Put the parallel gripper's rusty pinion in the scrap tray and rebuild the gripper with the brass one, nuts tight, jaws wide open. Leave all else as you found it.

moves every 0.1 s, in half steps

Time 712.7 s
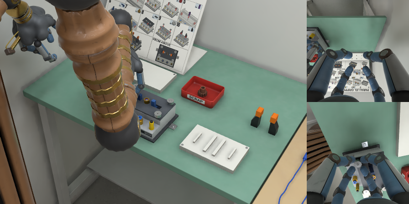C541 R476755548500600500600500504028t500476678i524500679m500524679r476500678e480692444 L417720570527588538406533488050t500535679i535500679m500465679r466500679e346679455

R500498496500404500500e514498501
R500498496500404500500t500499500
R500498498500402500500
R500498498500402500500
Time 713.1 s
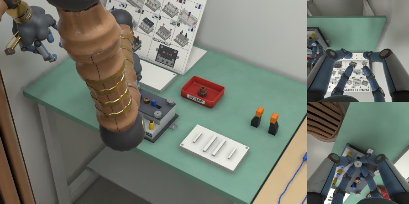C541 R476754548500600500570500571029t500475679i524500679m500524679r475500679e482692444 L417720570527588538406533488050t500535679i535500679m500465679r466500679e346679455

R500500498500402500500
R500500498500404500500e524496504
R498500498500404500500e530494505
R500498498500400500500
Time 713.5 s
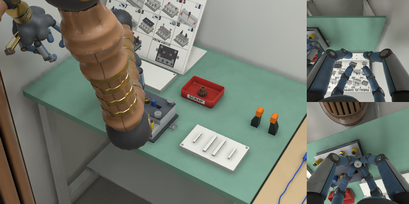C541 R476755548500600500503500600030t500475679i524500679m500524679r475500679e486691445 L417720570527588538406533488050t500535679i535500679m500465679r466500679e346679455

R500498498500398500500
R500498498500398500500
R500498498500398500500e547486510
R500498498498398500500
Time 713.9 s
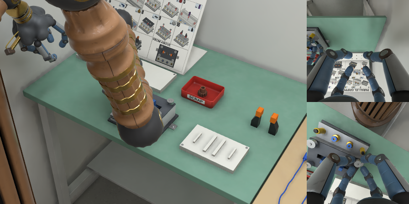C541 R476755548500600500432500573030t500475679i524500679m500524679r475500679e494689445 L417720570527588538406533488050t500535679i535500679m500465679r466500679e346679455

R502498498498398500500
R500498498500398502500
R500498498500400502500
R498498496500400502500e572466525
